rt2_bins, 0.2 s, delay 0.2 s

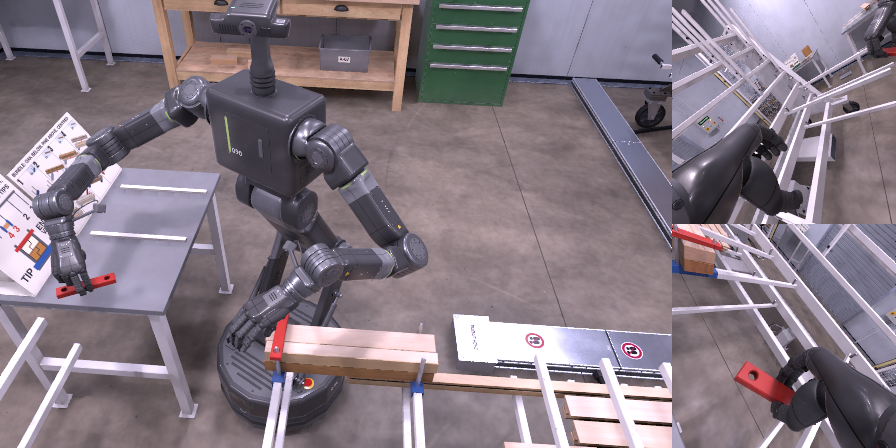R 509 -208 246, 0 0 -100, 54 84 0, 23, tips 15 27 124, 24 64 126, 6 65 125, -10 42 56, -22 42 51. L 433 313 349, 31 -14 -94, -84 41 -34, 60, tips 15 -9 124, 21 -84 125, 4 -84 125, -12 -85 122, -27 -87 109. Base. Camera 894 819 1261, -63 -41 -66, -56 83 2

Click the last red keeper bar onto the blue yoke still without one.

0 128 130 128 129 128 128 235 128 128 128 128 128 128 128 128 128 128 128 128 128 128 128 128 128 128 128 128 128 97 128 128 128 128 128 128 128 128 128 128 128 128 128 128 128 128 128 128
